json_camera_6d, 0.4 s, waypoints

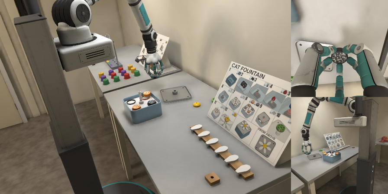R 60 -145 1521, 14 88 46, 64 -43 63, 38, tips 0 -26 146, 24 -8 146, 16 22 146, -16 23 146, -26 -8 146. Base. Camera 686, -14 -88 -45
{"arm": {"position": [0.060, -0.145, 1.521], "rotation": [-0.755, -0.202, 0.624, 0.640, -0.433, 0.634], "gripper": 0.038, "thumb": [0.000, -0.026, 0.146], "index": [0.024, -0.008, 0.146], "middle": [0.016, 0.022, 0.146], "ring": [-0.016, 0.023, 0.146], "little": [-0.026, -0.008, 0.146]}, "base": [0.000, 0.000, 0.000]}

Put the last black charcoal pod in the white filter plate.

{"arm": {"position": [-0.039, -0.090, 1.425], "rotation": [-0.755, -0.201, 0.624, 0.641, -0.426, 0.638], "gripper": 0.024, "thumb": [0.000, -0.017, 0.143], "index": [0.014, -0.004, 0.141], "middle": [0.007, 0.011, 0.140], "ring": [-0.009, 0.013, 0.140], "little": [-0.014, -0.005, 0.140]}, "base": [0.000, 0.000, 0.000]}
